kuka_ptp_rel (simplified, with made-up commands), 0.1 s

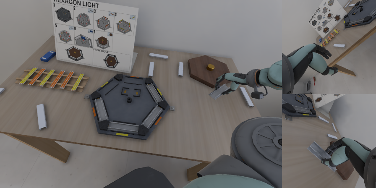R joints 75 138 -109 119 147 -19 -48, 284 -541 79, 5 0 -100, 99 10 5, 20, tips 12 21 105, 18 54 106, 3 55 105. L joints 14 61 23 138 115 -113 50, 371 300 171, 5 -2 -100, -87 50 -5, 41, tips 12 -12 104, 18 -66 106, 4 -66 105. Torso joints 227. Base. Head -28 45. Camera 137 -39 494, 52 -33 -79, -46 -88 7

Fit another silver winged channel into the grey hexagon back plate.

R: PTP_REL {A1 -4.44, A2 -2.37, A3 5.51, A4 0.43, A5 -2.41, A6 1.45, A7 4.14}
R: GRIP(5.6)
L: GRIP(41.9)
